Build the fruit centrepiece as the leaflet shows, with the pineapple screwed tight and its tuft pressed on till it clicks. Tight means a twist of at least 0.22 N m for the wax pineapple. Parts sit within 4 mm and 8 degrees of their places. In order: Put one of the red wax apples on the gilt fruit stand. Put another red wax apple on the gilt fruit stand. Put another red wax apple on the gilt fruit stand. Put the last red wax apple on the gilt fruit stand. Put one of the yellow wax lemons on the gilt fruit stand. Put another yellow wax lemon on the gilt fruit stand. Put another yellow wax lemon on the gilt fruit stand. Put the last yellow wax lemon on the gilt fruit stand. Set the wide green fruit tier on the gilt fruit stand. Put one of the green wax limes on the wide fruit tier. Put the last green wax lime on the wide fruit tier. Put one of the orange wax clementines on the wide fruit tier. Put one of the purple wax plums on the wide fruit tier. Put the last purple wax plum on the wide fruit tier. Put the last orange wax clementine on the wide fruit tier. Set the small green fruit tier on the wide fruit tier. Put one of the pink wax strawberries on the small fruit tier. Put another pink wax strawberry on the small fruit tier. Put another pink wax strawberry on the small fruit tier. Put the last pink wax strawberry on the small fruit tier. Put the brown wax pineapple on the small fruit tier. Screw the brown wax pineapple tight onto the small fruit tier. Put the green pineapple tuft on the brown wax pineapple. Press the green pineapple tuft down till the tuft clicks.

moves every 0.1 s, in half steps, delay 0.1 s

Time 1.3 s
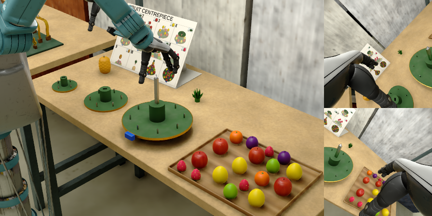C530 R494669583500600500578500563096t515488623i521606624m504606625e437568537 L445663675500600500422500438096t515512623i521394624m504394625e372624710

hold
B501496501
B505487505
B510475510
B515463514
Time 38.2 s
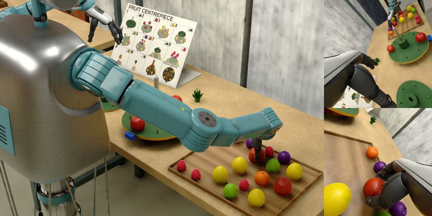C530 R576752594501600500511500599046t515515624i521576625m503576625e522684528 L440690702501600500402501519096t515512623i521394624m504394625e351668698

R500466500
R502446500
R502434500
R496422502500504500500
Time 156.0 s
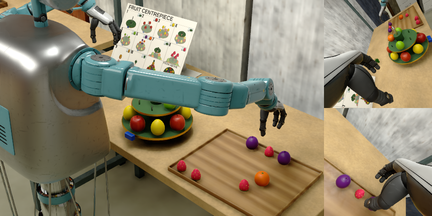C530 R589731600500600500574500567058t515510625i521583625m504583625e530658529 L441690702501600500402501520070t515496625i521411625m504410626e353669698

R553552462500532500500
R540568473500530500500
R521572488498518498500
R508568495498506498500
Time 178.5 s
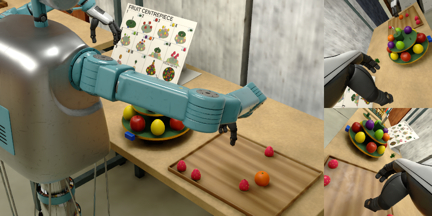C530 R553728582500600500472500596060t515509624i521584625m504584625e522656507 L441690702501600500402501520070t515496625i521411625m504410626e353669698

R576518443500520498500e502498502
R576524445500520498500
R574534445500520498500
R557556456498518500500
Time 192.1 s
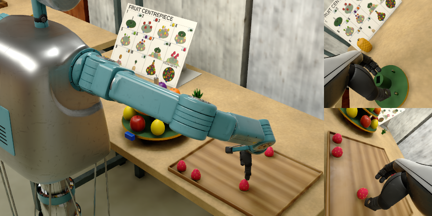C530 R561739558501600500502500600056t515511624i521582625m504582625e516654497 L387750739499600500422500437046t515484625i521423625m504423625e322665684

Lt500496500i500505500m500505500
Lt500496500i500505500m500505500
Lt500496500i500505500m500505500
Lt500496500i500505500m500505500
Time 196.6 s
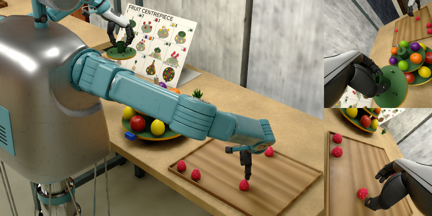C530 R561739558501600500502500600056t515511624i521582625m504582625e516654497 L462684675500600501400499509021t515472624i520436625m503435625e382672698

L571498439500518498500
L569500439500518498500
L567504437500516500500
L567504441500516500500
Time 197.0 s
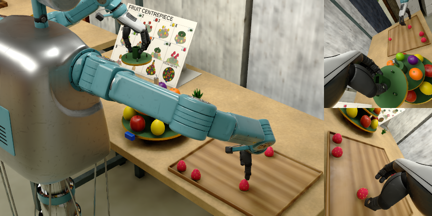C530 R561739558501600500502500600056t515511624i521582625m504582625e516654497 L475684663500600501402500520021t515472624i520436625m503435625e395672694

L562506448498514498500
L551512458500510498500
L539516465
L526520478500502498500
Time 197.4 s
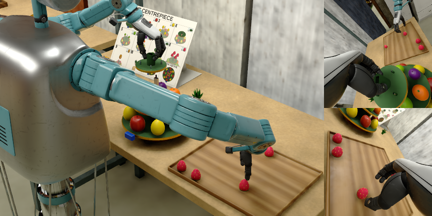C530 R561739558501600500502500600056t515511624i521582625m504582625e516654497 L488686652500600500405500530021t515472624i520436625m503435625e408671688

L513522491
L502516498
hold
hold
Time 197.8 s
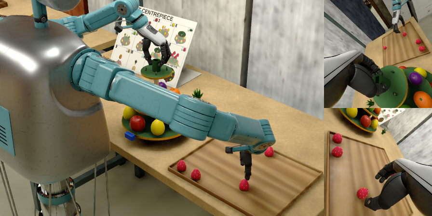C530 R561739558501600500502500600056t515511624i521582625m504582625e516654497 L491690649501600501405500531021t515472624i520436625m503435625e410673685

hold
L500500496502496498500
L499504492504494496500
L499508492
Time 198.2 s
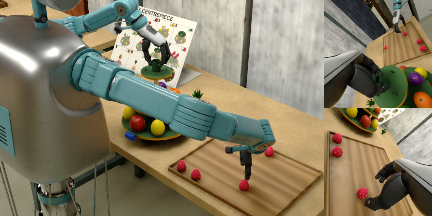C530 R561739558501600500502500600056t515511624i521582625m504582625e516654497 L491690648502600502404501529021t515472624i520436625m503435625e410673685

L498510496
L500512500
L500512500
L500506500502500500500
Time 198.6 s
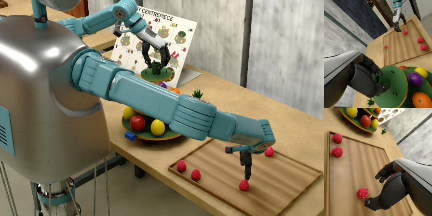C530 R561739558501600500502500600056t515511624i521582625m504582625e516654497 L491693648502600502404501528021t515472624i520436625m503435625e410675685

hold
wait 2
L500502500
L500504502498498502500
L500506502
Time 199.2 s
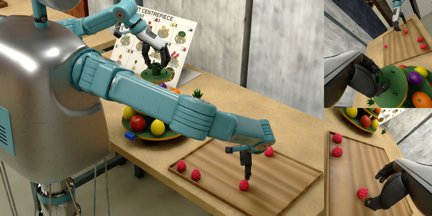C530 R561739558501600500502500600056t515511624i521582625m504582625e516654497 L491693648502600503404501528021t515472624i520436625m503435625e410675685

L500506500500500500500
L500508498
L500508498
L500510500
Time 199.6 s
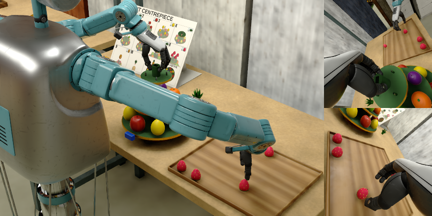C530 R561739558501600500502500600056t515511624i521582625m504582625e516654497 L491695648502600503404501528021t515472624i520436625m503435625e409676685

L500508500
L500506500
hold
L500500500
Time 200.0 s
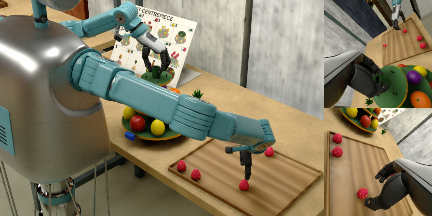C530 R561739558501600500502500600056t515511624i521582625m504582625e516654497 L491696648502600503404501528021t515472624i520436625m503435625e409677685

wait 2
L500504502498500500500
L500510502496502502500
L500518502
L500522500498500500500
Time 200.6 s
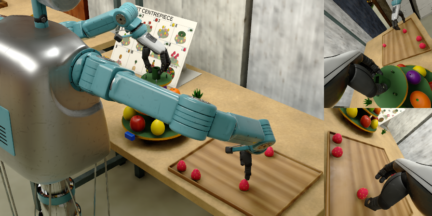C530 R561739558501600500502500600056t515511624i521582625m504582625e516654497 L491698648501600501404501528021t515472624i520436625m503435625e409678685

L500524500
L498526500
L498524500
L500520500
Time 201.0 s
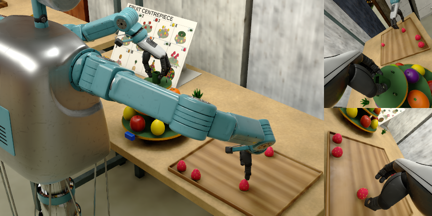C530 R561739558501600500502500600056t515511624i521582625m504582625e516654497 L491703648501600500404501528021t515472624i520436625m503435625e407681684

L500516500
L500512500
L500510500
L500508500t501476492m502511496
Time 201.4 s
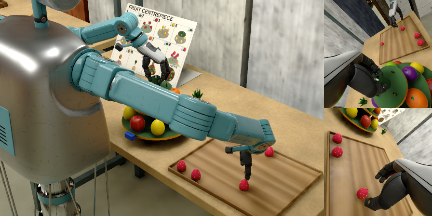C530 R561739558501600500502500600056t515511624i521582625m504582625e516654497 L491706648501600500404501528021t515472624i520436625m503435625e406682684

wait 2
R500500500 L500506500t500487497i500508498m500505498
Lt500499500i500500501m499500500
Lt500501500i500499500m499499500
Lt500501500i500498500m500498500
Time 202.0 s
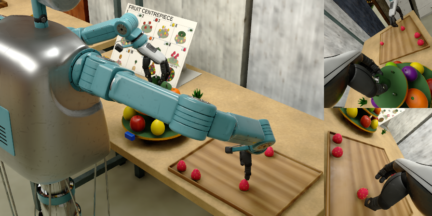C530 R561739558501600500502500600056t515511624i521582625m504582625e516654497 L491707648502600501404501528022t514473624i521436625m504435625e406683684

Lt500502499i500498499
Lt500502500i500497500m500498500
Lt500508500i500491500m500492500
Lt500512500i500486500m500487500
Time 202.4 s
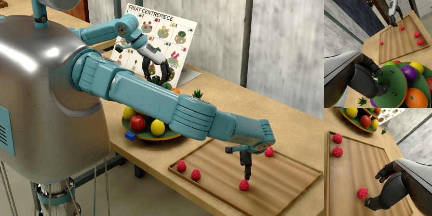C530 R561739558501600500502500600056t515511624i521582625m504582625e516654497 L491707648501600501404501528028t515476624i521433625m504432625e406683684

Lt500512500i500487500m500487500
hold
hold
Lt501501500
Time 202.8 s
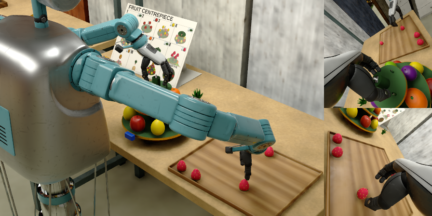C530 R561739558501600500502500600056t515511624i521582625m504582625e516654497 L491707648501600501404501528053t514487624i521419625m504419625e406683684

hold
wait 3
R500504500t500506500i500495500m500495500 L500480500
R500508500 L500458498
R498510500t500501500i500499500m500499500 L502440498
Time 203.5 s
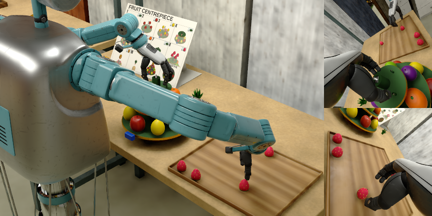C530 R561739558501600500502500600055t515512624i521581625m504581625e516654497 L491706648501600500404501528055t515489624i521419625m504418625e406682684

R498510500t500505500i500497500m500499500 L500432502
R498512500t500501500i500499500m500499500 L489424515
R500514500t500506499i500495499m500497499 L474424528
R500514498t500499500i500499500m500499500 L454444547
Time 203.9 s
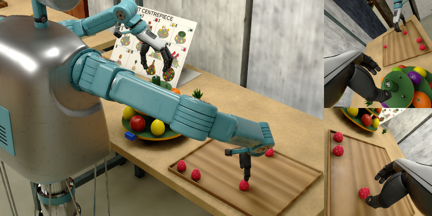C530 R561742558501600500502500600046t515517624i521577625m504578625e516655497 L490692649501600501404501528055t515489624i521419625m504418625e409675686

R500514498t500499500 L439470562500498500500e441484538
R498516500 L433486569500496502500
R498518502i500501500 L435492569500496502500
R498520500 L437494570500496502500
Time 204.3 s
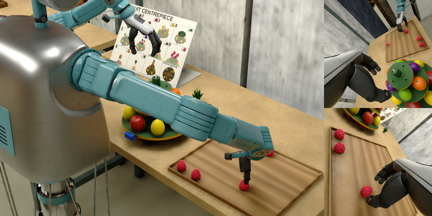C530 R561745557501600500502500600045t515517624i521576625m504577625e517656498 L479684661502600501404501527055t515488624i521419625m504418625e398671693

R500520500 L437496570
R500518500 L435494569500496502500
R500518500 L433494569
R500516500 L433494569500496502500
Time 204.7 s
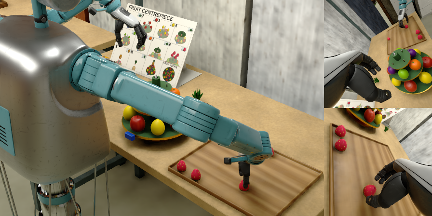C530 R560749558501600500502500600045t515517624i521577625m504577625e518658500 L464682677501600501403501524055t515488624i521419625m504418625e379671698

R500514500 L435494569
R500512500 L437494566500496500500
R500512502 L439494562500496500500
R500512502 L448494552500496502500
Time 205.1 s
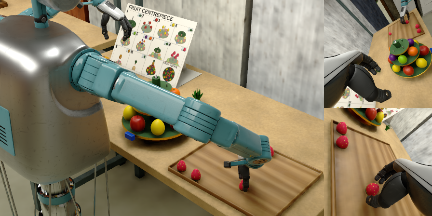C530 R560752558501600500502500600045t515517624i521577625m504577625e519659501 L452681690501600501402501522055t515488624i521419625m504418625e368670699

R500512500 L457496545
R500510498 L467496536
R500508500 L476498526
L487498513500498500500
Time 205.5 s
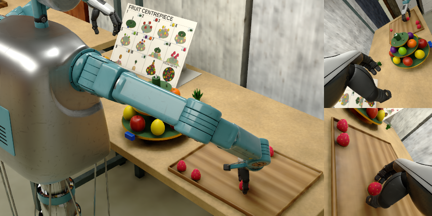C530 R560754558501600500502500600045t515517624i521577625m504577625e519660502 L442680700500600500402500520055t515488624i521419625m504418625e359669699

L496500504
hold
hold
Rt500505500i500495500m500495500
hold
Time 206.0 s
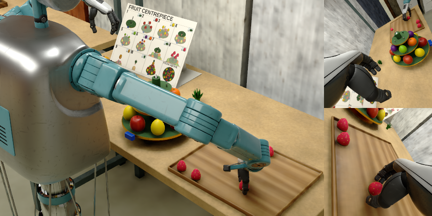C530 R560755558501600500502500600044t515518624i521576625m504576625e519661502 L441680702500600500402500519055t515488624i521419625m504418625e357668699

Ri500495500m500495500
Rt500504500i500495500m500495500
Rt500504500i500495500m500495500
Rt500504500i500495500m500495500
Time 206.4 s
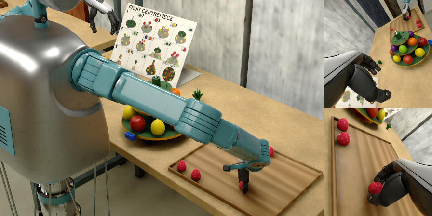C530 R560755558501600500502500600033t515523624i521570625m504571625e519660502 L441680702500600500402500519055t515488624i521419625m504418625e357668699

Rt500504500i500495500m500495500
Rt500499500i501500500m500495500
Rt500503499i500498499m500499499
Rt500510498i500495499m500499499
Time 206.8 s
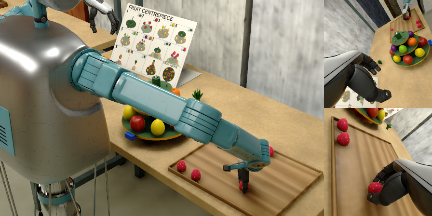C530 R560755558501600500502500600029t515523625i521567626m504566626e519660502 L441680702500600500402500519055t515488624i521419625m504418625e357668699

Rt501516496i499491497m500498498
Rt501512497i500493498m500497499
Ri500492498m500496499
R500492500
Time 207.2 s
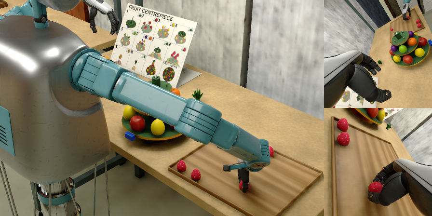C530 R560755558501600500502500600026t515526624i522567625m504567625e519660502 L441680702500600500402500519055t515488624i521419625m504418625e357668699

R500476502
R500458502i499492498
R498444502500500502500t500511498m501496499
R493432510t500512498
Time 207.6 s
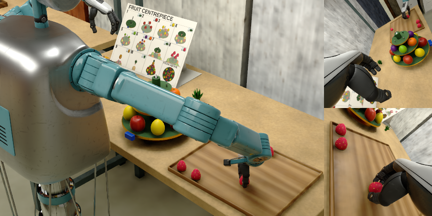C530 R560749558501600500502500600026t516526624i521566625m504567625e518658500 L441680702500600500402500519055t515488624i521419625m504418625e357668699

R488424523
R479426539502502500500t501513497i499492498
R468434552i499491498m500495498
R461444561500502500500
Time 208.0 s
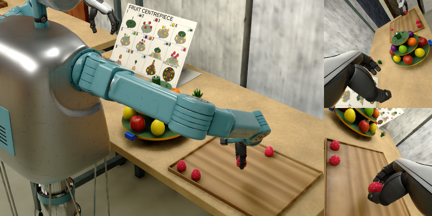C530 R557734564500600500503500600026t515526624i521566625m504567625e515653496 L441680702500600500402500519055t515488624i521419625m504418625e357668699

R459450569500502500500t501514496
R459456571t501515496i500490497m500495498
R457456571500502502500
R457456571
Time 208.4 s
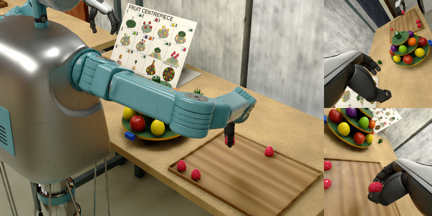C530 R548723578501600500504500600025t515526624i521566625m504566625e515652496 L441680702500600500402500519055t515488624i521419625m504418625e357668699

R459458571502504502500
R457458573
R455458573
R455458573500502500500e527504544
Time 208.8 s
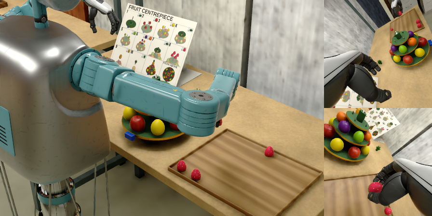C530 R539714594500600500506500600025t515526624i521566625m504566625e519654501 L441680702500600500402500519055t515488624i521419625m504418625e357668699

R453458573
R455458571500502500500
R457464569500502500500
R457468571502502500500
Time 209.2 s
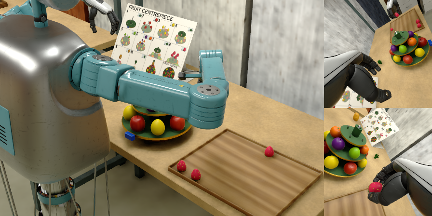C530 R530705609500600500508500600025t515526624i521566625m504566625e525655511 L440680702500600500402500519055t515488624i521419625m504418625e357668699

R450472575502502500500
R446476574500502500500e522500580
R445486572500502500500e518498584
R445494572
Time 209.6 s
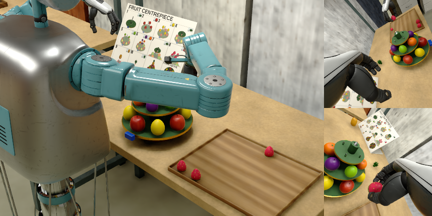C530 R518700626500600500509500600025t515526624i521566625m504566625e531656531 L441680702500600500402500519055t515488624i521419625m504418625e357668699

R441498572500502500500
R443500570
R445502566502502500500
R452508559502502500500
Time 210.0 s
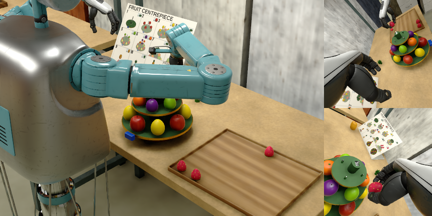C530 R508700640500600500510500599025t515526624i521566625m504566625e532657545 L441680702500600500402500519055t515488624i521419625m504418625e357668699

R460516547
R474524532
R485528517
R494522506
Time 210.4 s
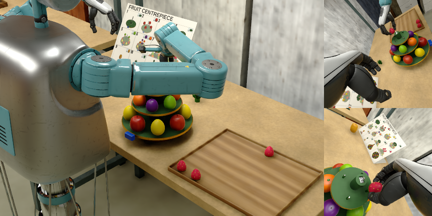C530 R500704649500600500511500599025t515526624i521566625m504566625e530661559 L441680702500600500402500519055t515488624i521419625m504418625e357668699

R500512500
hold
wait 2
R500502500
R498502500
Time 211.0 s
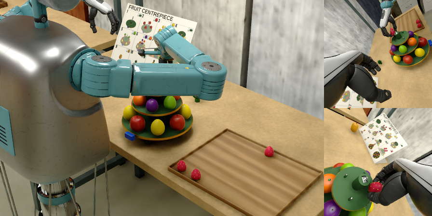C530 R500706649500600501511499599025t515526624i521566625m504566625e530662559 L441680702500600500402500519055t515488624i521419625m504418625e357668699

R498506500
R498508500
R500512500
R500512500
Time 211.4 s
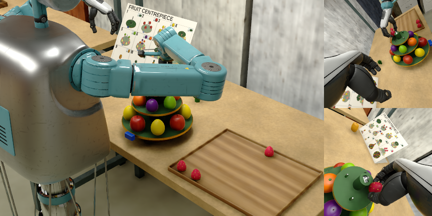C530 R500707649500600501511499599025t515526624i521566625m504566625e530663559 L441680702500600500402500519055t515488624i521419625m504418625e357668699

R500512500
R500512500
R500514500e500498500
R500512500
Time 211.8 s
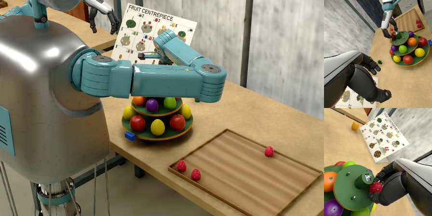C530 R500709649500600501511499599025t515526624i521566625m504566625e530664559 L441680702500600500402500519055t515488624i521419625m504418625e357668699

R502506500
hold
R500504500498500500500
hold
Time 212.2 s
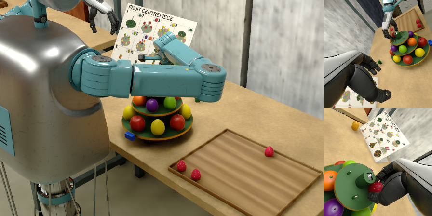C530 R500711649500600501511499599025t515526624i521566625m504566625e530663559 L440680702500600500402500519055t515488624i521419625m504418625e357668699

hold
Rt502511497i499493498m500496499
Rt501504499i500498499m500499499
Rt500499500i500501500m500501500
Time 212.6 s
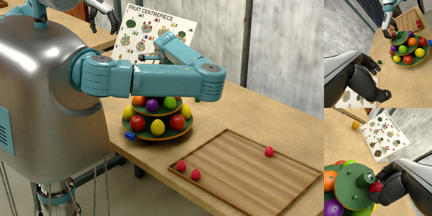C530 R500711649500600500511500599026t515526624i521566625m504566625e530663559 L440680702500600500402500519055t515488624i521419625m504418625e357668699

Rt500499500i500501500m500502500
Rt500498500i500502500m500502500
Rt500498500i500502500m500503500
R500502500t500495500i500506500m500506500
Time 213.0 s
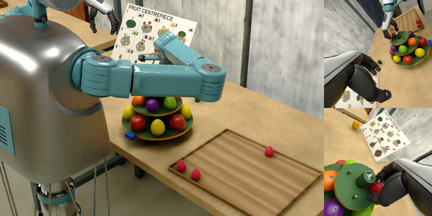C530 R500711649500600500511500599030t515523624i521568625m504568625e530663559 L441680702500600500402500519055t515488624i521419625m504418625e357668699

Rt500494500i500507500m500506500
Rt500496500
hold
hold
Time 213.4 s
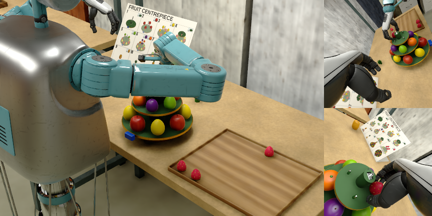C530 R500711649500600500511500599042t515518624i522575625m503575625e530664559 L441680702500600500402500519055t515488624i521419625m504418625e357668699

hold
R502480500m501501500
R504458496
R511450483
R521456465
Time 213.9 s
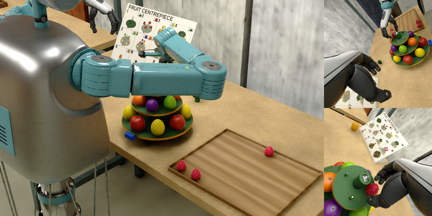C530 R501706648500600500511500599042t515518624i522575625m504575625e530662559 L441680702500600500402500519055t515488624i521419625m504418625e357668699

R534478446500494500500
R545500429500488500500
R552516422500482500500
R552524420500478500500
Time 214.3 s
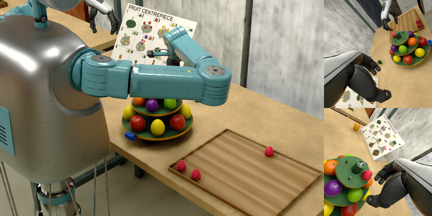C530 R510703634500600501503499600042t515518624i522575625m504576625e532659540 L441680702500600500402500519055t515488624i521419625m504418625e357668699

R548530419500476500500
R542532419498474500500
R532536416498474500500
R522540413500476500500
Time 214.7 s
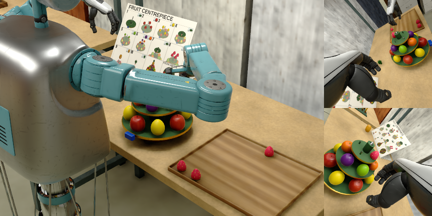C530 R518708619500600500487500599042t515518624i522575625m504576625e530659526 L441680702500600500402500519055t515488624i521419625m504418625e357668699

R512544413500476500500
R510546415498474500500
R510548417498474500500
R510546417500474500500
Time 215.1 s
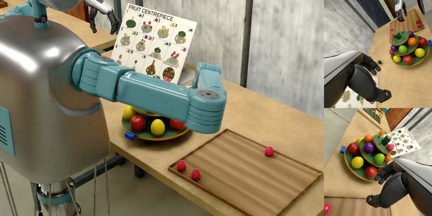C530 R520718600500600500470500595042t515518624i522575625m504576625e524657510 L441680702500600500402500519055t515488624i521419625m504418625e357668699

R508544416500474500500
R508546416498474500500
R508554420498474500500
R509562428500476500500
